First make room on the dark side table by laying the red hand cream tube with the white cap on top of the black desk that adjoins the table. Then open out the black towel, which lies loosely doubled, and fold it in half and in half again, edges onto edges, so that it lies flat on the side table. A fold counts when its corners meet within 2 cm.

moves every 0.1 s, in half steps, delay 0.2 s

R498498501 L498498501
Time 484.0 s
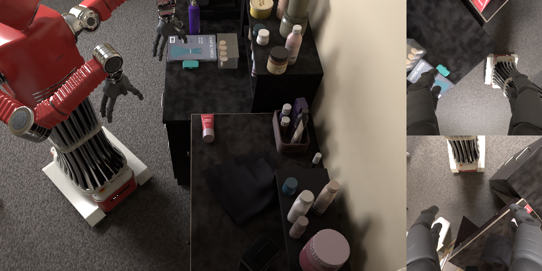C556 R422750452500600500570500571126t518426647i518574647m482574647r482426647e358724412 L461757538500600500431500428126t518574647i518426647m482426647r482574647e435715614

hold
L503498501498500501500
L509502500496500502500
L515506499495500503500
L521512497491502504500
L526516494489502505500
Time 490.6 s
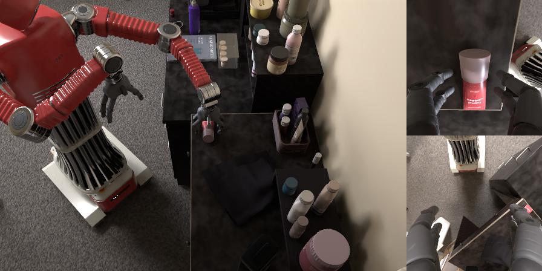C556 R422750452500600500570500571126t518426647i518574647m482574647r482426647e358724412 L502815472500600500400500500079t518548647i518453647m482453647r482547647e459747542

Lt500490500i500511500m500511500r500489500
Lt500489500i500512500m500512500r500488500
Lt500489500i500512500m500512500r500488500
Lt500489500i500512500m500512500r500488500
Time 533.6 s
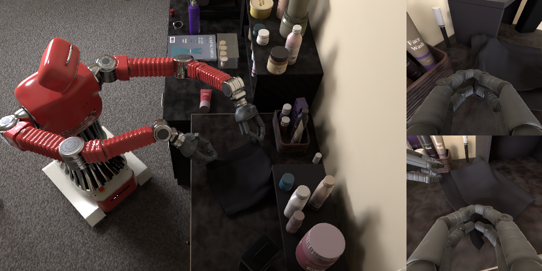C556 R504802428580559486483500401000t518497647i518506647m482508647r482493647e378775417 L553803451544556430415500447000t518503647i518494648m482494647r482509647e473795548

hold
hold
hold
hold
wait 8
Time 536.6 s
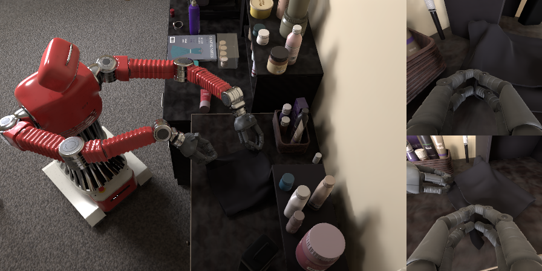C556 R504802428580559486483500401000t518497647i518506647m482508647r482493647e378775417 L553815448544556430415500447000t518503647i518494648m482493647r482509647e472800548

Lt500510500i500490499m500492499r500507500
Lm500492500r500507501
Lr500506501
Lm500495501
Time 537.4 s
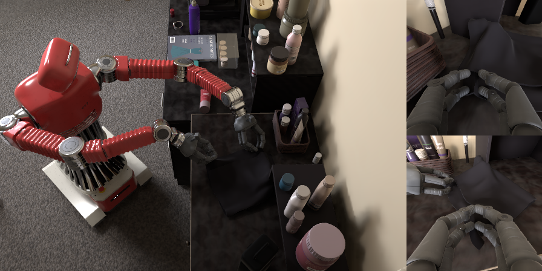C556 R504802428580559486483500401000t518497647i518506647m482508647r482493647e378775417 L553815448544556430415500447014t518515647i518485646m482482646r482516646e472800548

hold
hold
Lt500503500i500497500m500495500r500505500
Lt500507500i500493500m500492500r500508500
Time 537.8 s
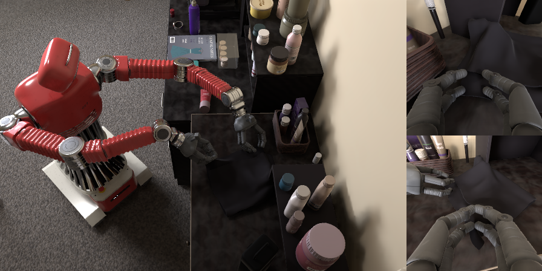C556 R504802428580559486483500401000t518497647i518506647m482508647r482493647e378775417 L553815448544556430415500447027t518522647i518478646m482474646r482526646e472800548

Lm500492500r500509501
Lm500494500
Lm500497500r500504501
Lm500503500
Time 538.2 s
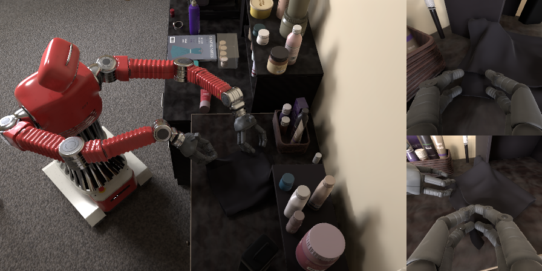C556 R504802428580559486483500401000t518497647i518506647m482508647r482493647e378775417 L553815448544556430415500447040t518528647i518472646m482467646r482532646e472800548

Lm500505500r500500501
Lr500499500
Lr500498500
Lr500497500
Lr500497500
L496486502t500502500i500498500m500499500r500498500
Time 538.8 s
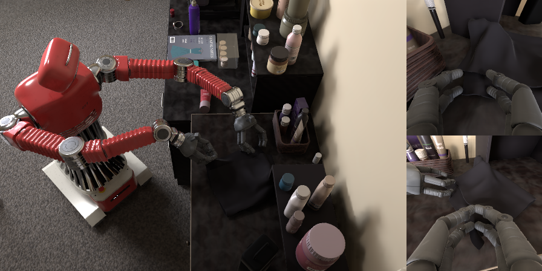C556 R504802428580559486483500401000t518497647i518506647m482508647r482493647e378775417 L553815448544556430415500447042t518529647i518471646m482470646r482533647e472800548

L494458505
L492436506497496499500
L487440500493490494500
L483456492489484492500
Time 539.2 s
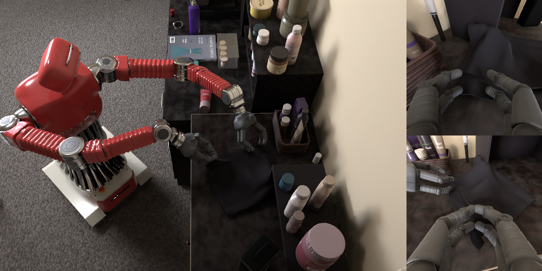C556 R504802428580559486483500401000t518497647i518506647m482508647r482493647e378776417 L552810448544556430415500447045t518530647i518470646m482470646r482531647e472799548

L484462490489482490500
L485460492489482490500
L483458492487482491500
L484464485489480490500
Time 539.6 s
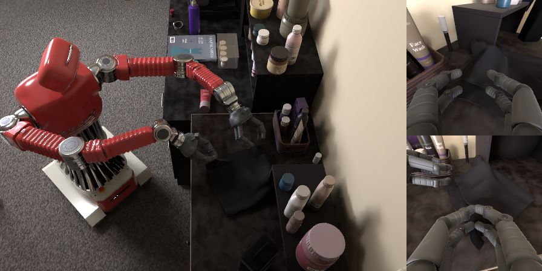C556 R504802428580559486483500401000t518497647i518506647m482508647r482493647e378775417 L549800447555548432422501437045t518531647i518469646m482469646r482531647e472797551

L484474472490478487500
L486480460489476485500e502506468
L489482459488474484500
L492482460488474484500
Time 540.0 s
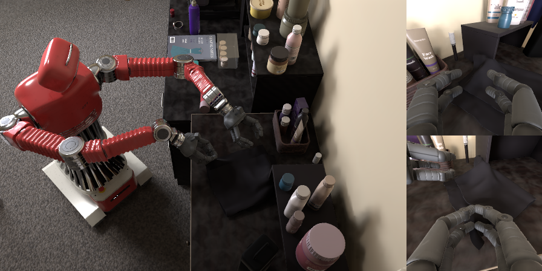C556 R504802428580559486483500401000t518497647i518506647m482508647r482493647e378775417 L547794442569537438433501426045t518531647i518469646m482469646r482531647e472797550

L492484460489474485500
L492486464490478487500
L495490480
hold
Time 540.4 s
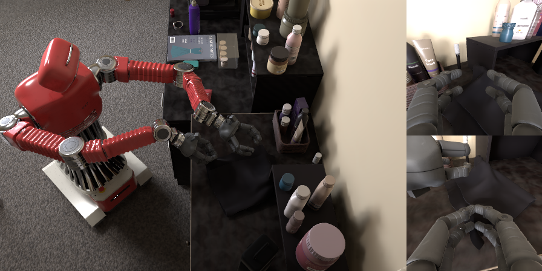C556 R504802428580559486483500401000t518497647i518506647m482508647r482493647e378776417 L545790433583524450449501414045t518531647i518469646m482469646r482531647e473800539

hold
L498498501499500498500
hold
hold
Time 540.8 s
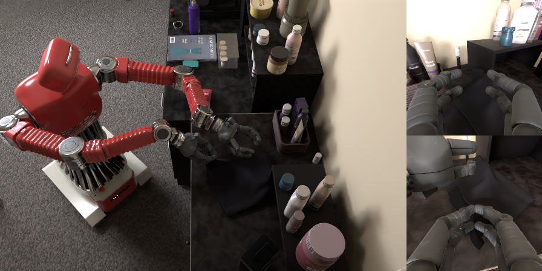C556 R504802428580559486483500401000t518497647i518506647m482508647r482493647e378776417 L545790432585521452451500413045t518531647i518469646m482469646r482531647e472801535

hold
hold
hold
hold
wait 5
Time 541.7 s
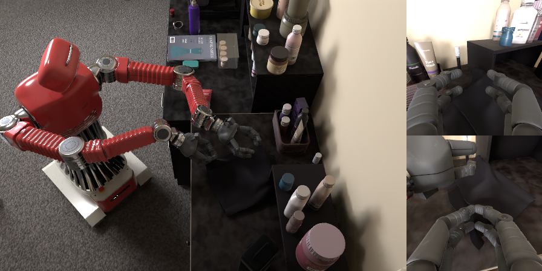C556 R504802428580559486483500401000t518497647i518506647m482508647r482493647e378776417 L545790432585521452451500413045t518531647i518469646m482469646r482531647e472801535

hold
hold
hold
hold
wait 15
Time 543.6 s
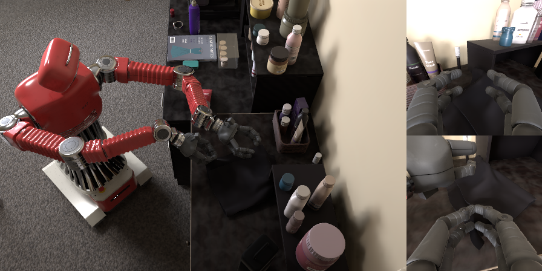C556 R504802428580559486483500401000t518497647i518506647m482508647r482493647e378776417 L545790432585521452451500413045t518531647i518469646m482469646r482531647e472801535

hold
hold
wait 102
R499496489 L504494489500506500500t500497500i500503500m500502500r500496499
R501496475 L510492475500514500500t500495500i500505500m500504500r500494499
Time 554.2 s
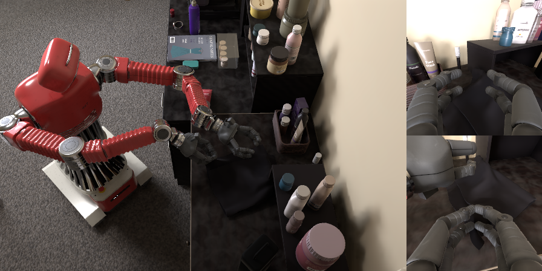C556 R504802428580559486483500401000t518497647i518506647m482508647r482493647e378776417 L545790432585521452451500413045t518531647i518469646m482469646r482531647e472801535

R502496466 L511490468500518500500t500495500r500495500
R500496467 L511490468500518500500t500494500i500505500m500505500r500495500
R499494470 L510490471500518500500t500495500i500507500m500507500r500493500
R498494468 L510492471500518500500t500494500i500510500m500510500r500494500
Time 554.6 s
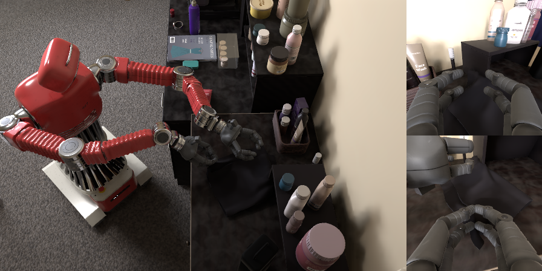C556 R505802424580559486483500401000t518497647i518506647m482508647r482493647e378776416 L547789427581521445444500417037t518527647i518473646m482472646r482527646e472800533

R496496473 L511492468500518500500t500493500i500511500m500511500r500493500
R495496476 L511490468500516500500t500494500i500506500m500510500r500491500
R495496476 L513492476t500495500i500505500m500504500r500495500
R497496475 L516494482t500495500i500504500m500504500r500495500
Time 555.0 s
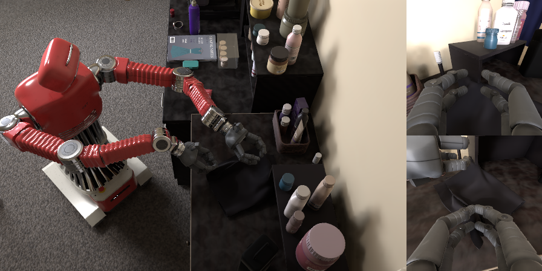C556 R505802417580559486483500401000t518497647i518506647m482508647r482493647e377777414 L550788419573521435433500425021t518520647i518482646m482481646r482520646e472797529

R497496475 L518496482t500497500i500501500m500500501r500499500
R497496475 L518498482500502500500t500495498i500507497m500508497r500492497
R497496475 L518498482t500499500i500501500m500501500r500499500
R498496477 L516496483i500501500m500501500
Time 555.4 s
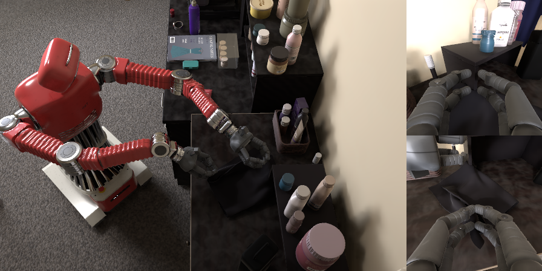C556 R504802411580559486483500401000t518497647i518506647m482508647r482493647e376778412 L554788414571521432431500428010t518513647i518487646m482487646r482514646e471795522

R498496487 L508494489t500495498i500507497m500507497r500493497
L502496499t500500501i500499501m500499501r500501501
Lt500499500i500502500m500502500r500498500
Lt500495499i500506498m500507498r500493498
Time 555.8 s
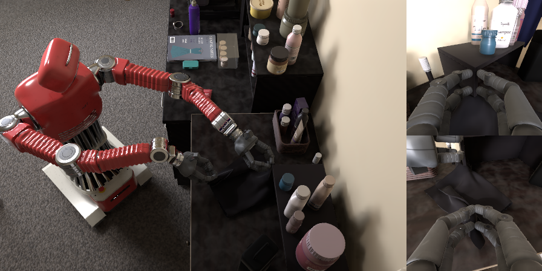C556 R504802406580559486483500401000t518497647i518506647m482508647r482493647e376778411 L557788410570522432430500429005t518511646i518490645m482490646r482511646e469793516

R498496501 Lt500499500i500499500m500499500r500501500
Lt500501500i500497501m500497501r500502501
R498494501 Lt500503501
R498494501
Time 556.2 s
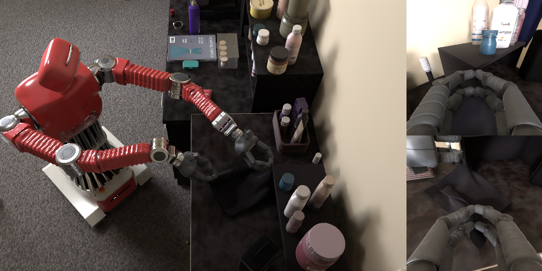C556 R504802407580559486483500401000t518497647i518506647m482508647r482493647e376778411 L557788411570522432430500428000t518508645i518494644m482494645r482507645e469793516

Li500499501
R499496503
hold
hold
hold
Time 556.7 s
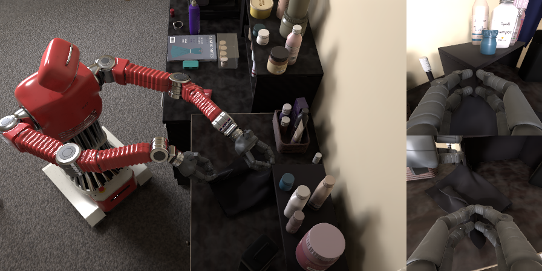C556 R504801407580559486483500401000t518497647i518506647m482508647r482493647e376778411 L557788411570522432430500428005t518510646i518489647m482490646r482510646e469793516

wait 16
L501494497
R496496502 L504492494
R492496502
R487496500 L500494500
R485496501
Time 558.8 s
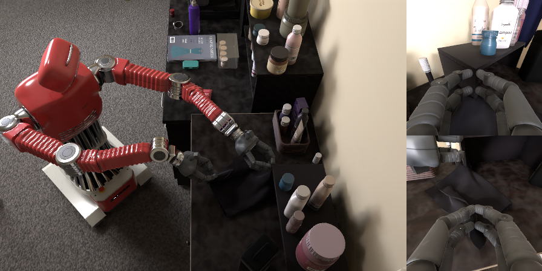C556 R504801407580559486483500401000t518497647i518506647m482508647r482493647e376778411 L558788410570522432430500428005t518510646i518489647m482490646r482510646e469792514

R485496501
R484496503
R483496501
R483496501 L498496501
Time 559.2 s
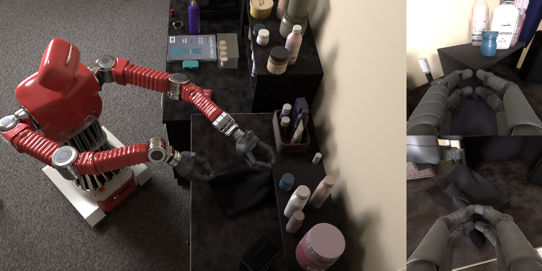C556 R501801407580559486483500401000t518497647i518506647m482508647r482493647e373777407 L558787410570522432430500428005t518510646i518489647m482490646r482510646e468792514

R487496500
R491496500
hold
hold
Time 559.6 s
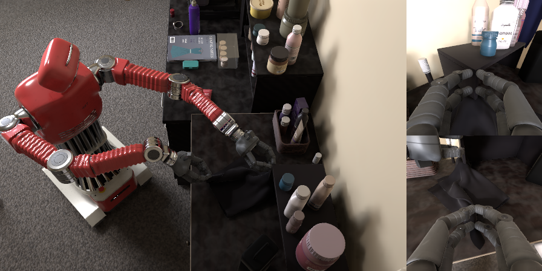C556 R498801407580559486483500401000t518497647i518506647m482508647r482493647e370777403 L558787410570522432430500428005t518510646i518489647m482490646r482510646e468792514

hold
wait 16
R494496501
R489496501
R487496500
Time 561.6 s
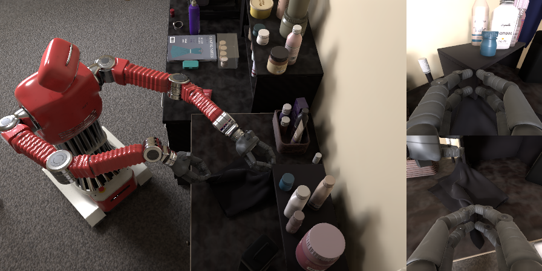C556 R497801407580559486483500401000t518497647i518506647m482508647r482493647e370777403 L558787410570522432430500428005t518510646i518489647m482490646r482510646e468792514

R487498502
R487498502
R487496502
R488496503
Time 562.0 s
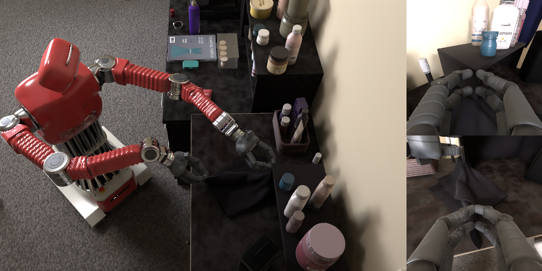C556 R495801407580559486483500401000t518497647i518506647m482508647r482493647e368776401 L558787410570522432430500428005t518510646i518489647m482490646r482510646e468792514

R488496503
R487496502
R487494502
R492496502
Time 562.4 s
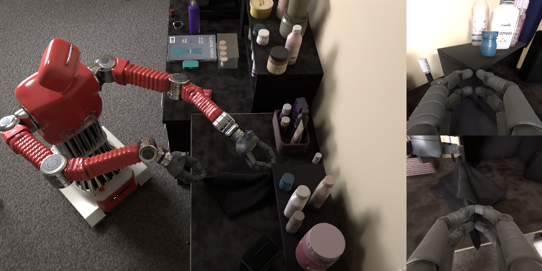C556 R493801407580559486483500401000t518497647i518506647m482508647r482493647e366776398 L558787410570522432430500428005t518510646i518489647m482490646r482510646e468792514

hold
hold
R498496501
hold
hold
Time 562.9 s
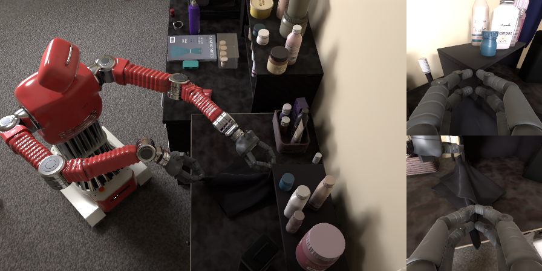C556 R491801407580559486483500401000t518497647i518506647m482508647r482493647e365776397 L558787410570522432430500428005t518510646i518489647m482490646r482510646e468792514

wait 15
R494496501
R491496500
R489496501
R488496503
R488496503
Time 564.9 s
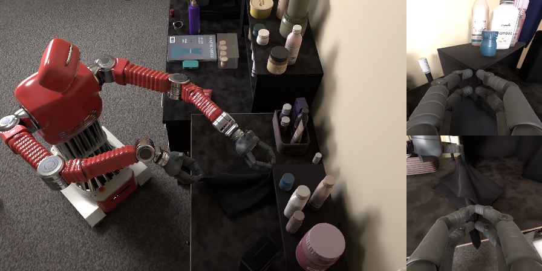C556 R490801407580559486483500401000t518497647i518506647m482508647r482493647e364775396 L558787410570522432430500428005t518510646i518489647m482490646r482510646e468792514

R489496501
R489498501
R489498501
R489496501
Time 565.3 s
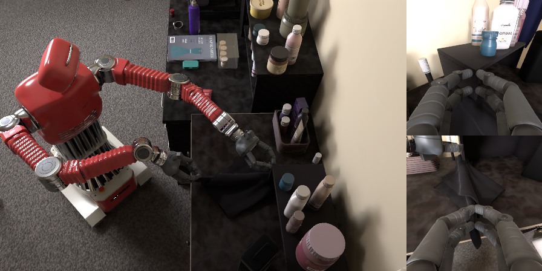C556 R488801407580559486483500401000t518497647i518506647m482508647r482493647e362775395 L558787410570522432430500428005t518510646i518489647m482490646r482510646e468792514

R489494501
hold
hold
hold
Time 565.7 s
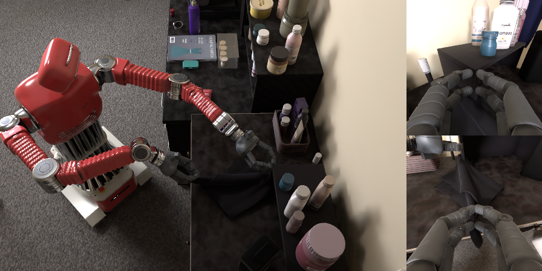C556 R487801407580559486483500401000t518497647i518506647m482508647r482493647e361775393 L558787410570522432430500428005t518510646i518489647m482490646r482510646e468792514

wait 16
R494496501
R489496501
R487496502
R487496502
R489496501
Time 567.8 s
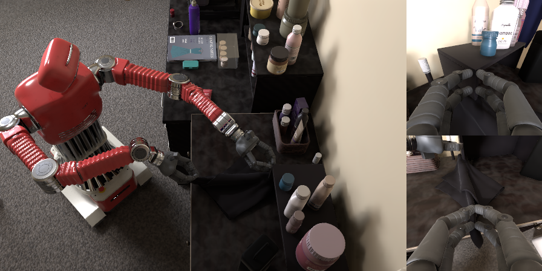C556 R486801407580559486483500401000t518497647i518506647m482508647r482493647e360775392 L558787410570522432430500428005t518510646i518489647m482490646r482510646e468792514

R489496501
R489496501
R489496501
R487496502
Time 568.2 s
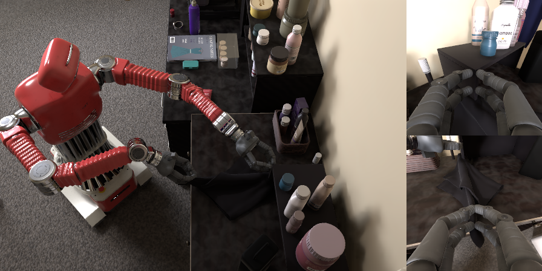C556 R484801407580559486483500401000t518497647i518506647m482508647r482493647e358775391 L558787410570522432430500428005t518510646i518489647m482490646r482510646e468792514

R487496502
hold
hold
hold
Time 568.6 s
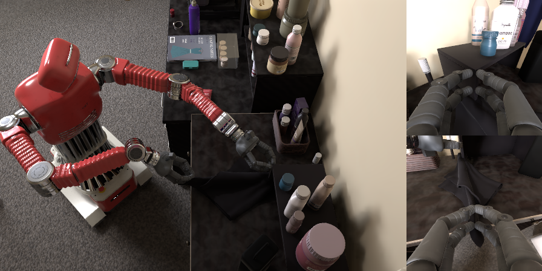C556 R482801407580559486483500401000t518497647i518506647m482508647r482493647e357774390 L558787410570522432430500428005t518510646i518489647m482490646r482510646e468792514

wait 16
R492494502
R490494502
R489494501
R487496502
